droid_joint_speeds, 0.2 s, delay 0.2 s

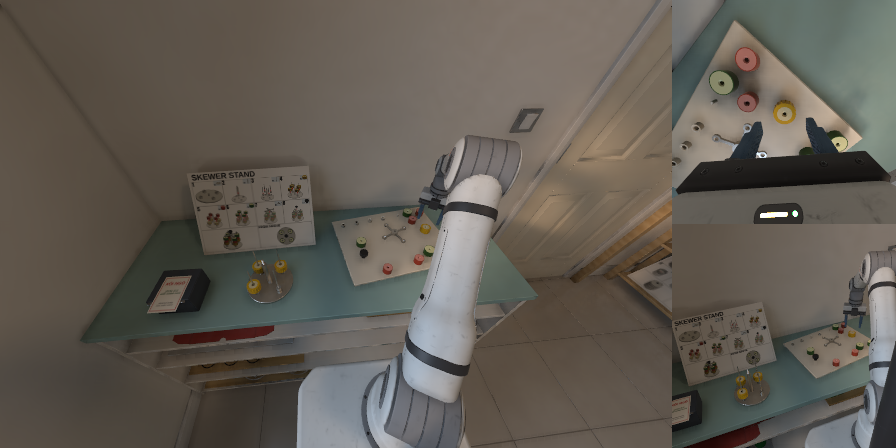R joints 26 42 81 0 57 9, 622 -278 82, 0 1 -100, -58 -82 0, 62. Torso joints 455. Base. Camera 7 142 671, 72 -6 -69, -9 -100 0

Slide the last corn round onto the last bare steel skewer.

[0.01, 0.03, 0.00, 0.00, -0.04, -0.01, 0.44, 0.000, 0.000, 0.000, 0.00]
